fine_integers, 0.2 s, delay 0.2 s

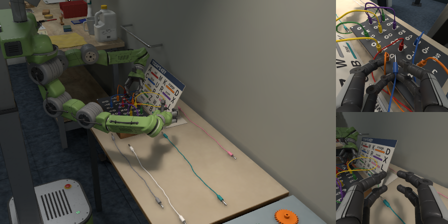R 590 -419 165, 67 69 -26, 72 -70 0, 21, tips 18 -19 146, 18 19 146, -18 19 146, -18 -19 146. L 560 -15 88, -47 -55 -69, -76 65 0, 24, tips 18 19 146, 18 -21 147, -18 1 146, -18 18 146. Base. Camera -119 -1818 1051, 39 78 -49, 90 -44 1
58985,-41925,16516,-20066,-8433,-15343,2135,1831,-1861,14647,1842,1874,14634,-1843,1876,14647,-1842,-1881,14648,55969,-1514,8781,9891,-21627,4214,2363,1835,1861,14625,1842,-2102,14655,-1842,80,14578,-1842,1784,14610,0,0,0

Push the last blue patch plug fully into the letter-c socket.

58985,-41936,16512,-20065,-8433,-15345,2109,1832,-1868,14646,1842,1881,14630,-1842,1914,14661,-1842,-1910,14661,56362,-1977,10481,10032,-21930,4072,2340,1835,1891,14633,1842,-2009,14646,-1842,1338,13889,-1842,730,14237,-2,-1,-1
